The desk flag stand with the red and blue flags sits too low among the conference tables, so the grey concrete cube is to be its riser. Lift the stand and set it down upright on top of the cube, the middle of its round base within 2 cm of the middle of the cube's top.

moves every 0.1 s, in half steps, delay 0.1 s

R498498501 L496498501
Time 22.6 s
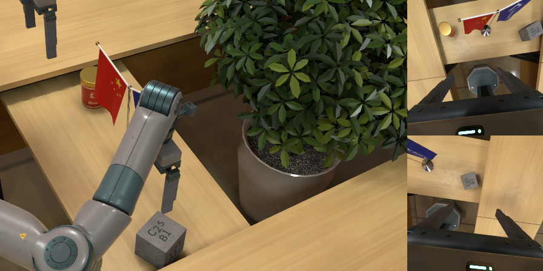C546 R505764461500600500554500416128e470733392 L426747561500600500554500416128e371708620

R493504510501500498500
R488516528504498495491e500494500 Le502502499
R479530548507498490500e497490495
R474544565510496486493e497488495
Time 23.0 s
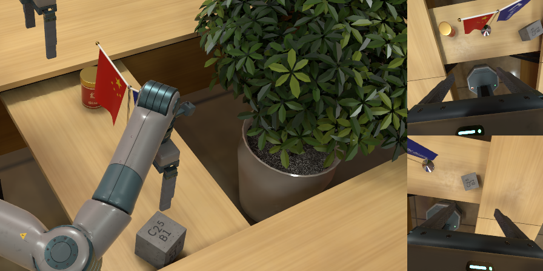C546 R504767464502600501555500416119e470732392 L426747561500600500554500416128e371708620

R467556582513494483500
R463564596516494480493
R459570605519494478500
R456574608521492479493
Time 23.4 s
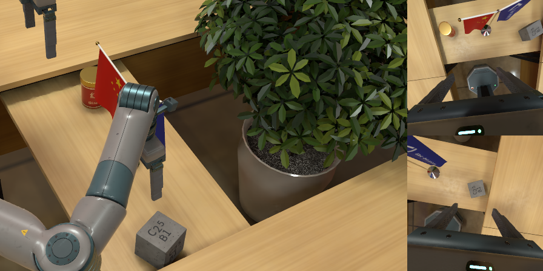C546 R499777478513599509557500418105e471733393 L426747561500600500554500416128e371708619

R453576609521492479500
R453576609521492479493
R453574609519492477500
R454574612519492477493
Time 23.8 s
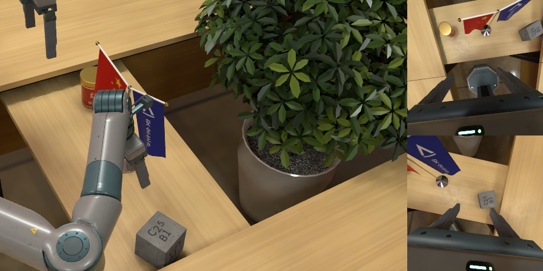C546 R493789495524595520560501420091e473741399 L426747561500600500554500416128e371708619

R454574614519492477500
R450574612519494478493e516558574
R448574612521492479500e511564576
R446576611519492477493e508572579
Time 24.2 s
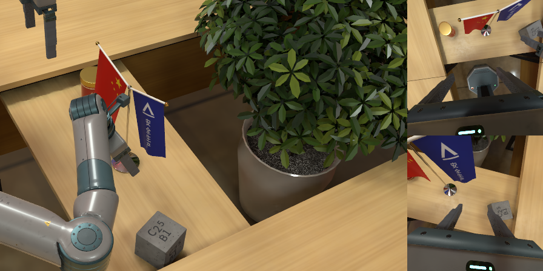C546 R486801513534589530563501423077e476750410 L426747561500600500554500416128e371708619

R449576610519492477500e503578582
R453574609519492477500
R457572608519494477500
R459574609519494477500
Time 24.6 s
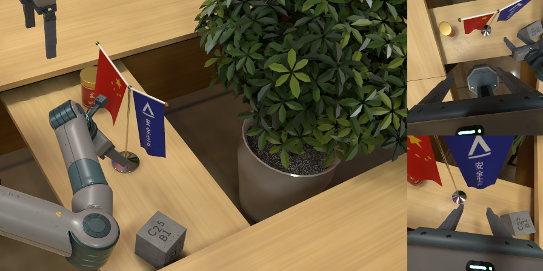C546 R479814531544581540567501426070e476762423 L426747561500600500554500416128e371708619

R461570603519494478500 L498498499
R464564594516494482500
R469550576
R476538560506498493500
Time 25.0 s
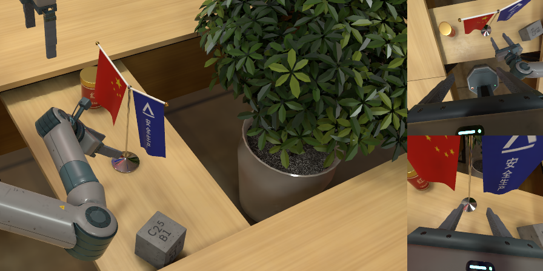C546 R473825546550572548569500428070e472774436 L426747561500600500554500416128e371708619

R482524539
R489512522
hold
hold
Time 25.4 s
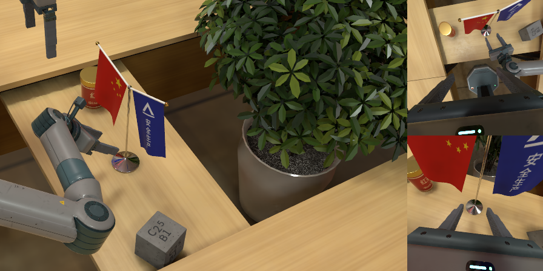C546 R471828551551571549569500428070e471777441 L426747561500600500554500416128e371708619

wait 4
R496496499
hold
hold
hold
R500500500
R508504507
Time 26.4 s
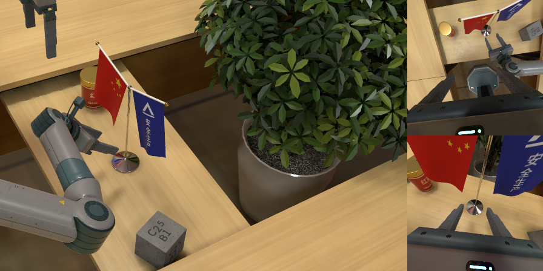C546 R471828551551571549569500428070e471778441 L426747561500600500554500416128e371708619

R518512516501500498490
R534522527
R546532536501498498484
R553540545
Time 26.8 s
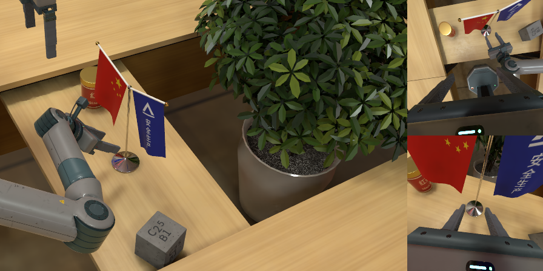C546 R475830554551571549569500428052e471778443 L426747561500600500554500416128e371708619

R557544552500500500490
R552542551500500500500
R545536545500500500486
R534528533
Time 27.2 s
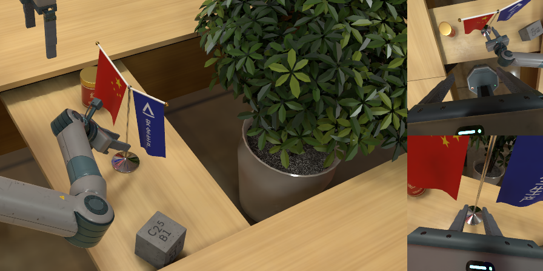C546 R484837562551571549569500428029e470779448 L426747561500600500554500416128e371708619

R522518523
R513510512
hold
hold
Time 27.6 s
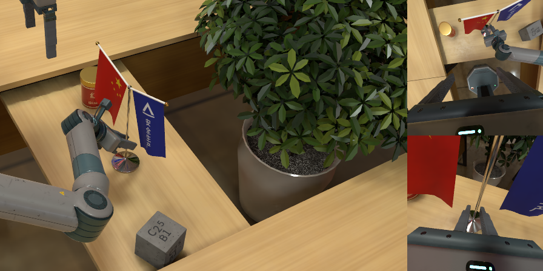C546 R488841566551571549569500428028e469780450 L426747561500600500554500416128e371708619

R498498499501500498472
hold
hold
hold
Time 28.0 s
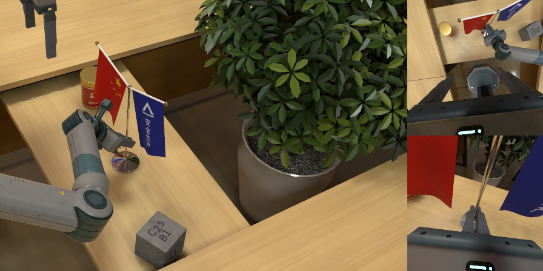C546 R488841566551570549569499428006e469780450 L426747561500600500554500416128e371708619

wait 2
R498482499
R499464498500500500500
R502434492
R506410485
R509390469
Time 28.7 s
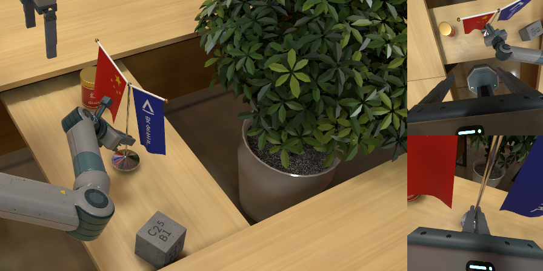C546 R488835566551571549569499428006e471776449 L426747561500600500554500416128e371708619

R516382453
R524386432
R532400412
R540420393
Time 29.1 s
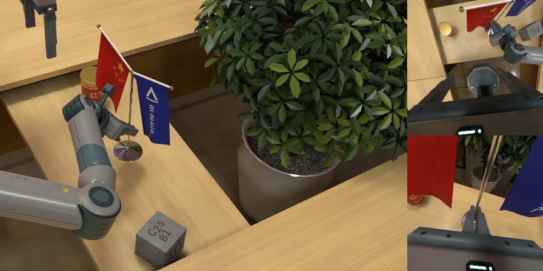C546 R491818558551571549569500428006e475766440 L426747561500600500554500416128e371708619

R543438381
R547458376
R550474373
R551488369
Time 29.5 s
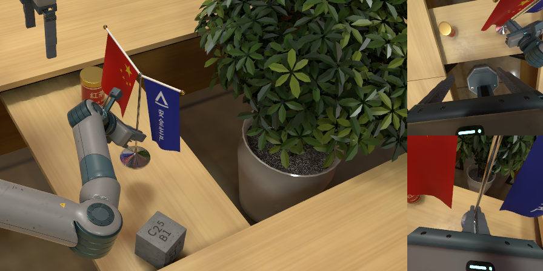C546 R498809540551570549570500428006e476759419 L426747561500600500554500416128e371708619

R552494367
R550498367
R547500368
R547500368
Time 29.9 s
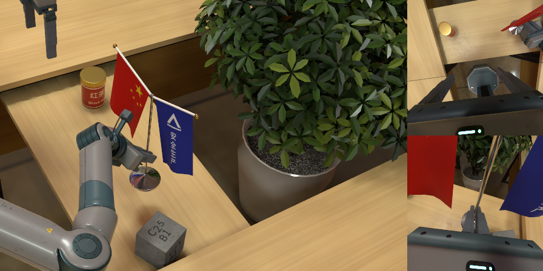C546 R506809519551570549570500428006e471755398 L426747561500600500554500416128e371708619

R549498371
R547500378
R543504392
R535508410
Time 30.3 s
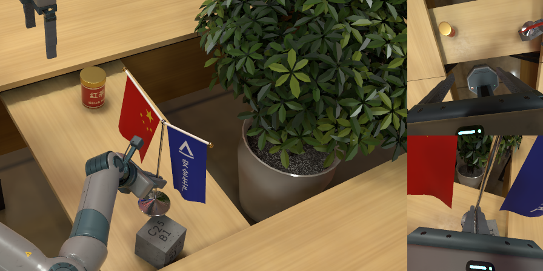C546 R514809498551570549570500428005e463750380 L426747561500600500554500416128e371708619

R527512429
R517514451
R507514471
R500510485
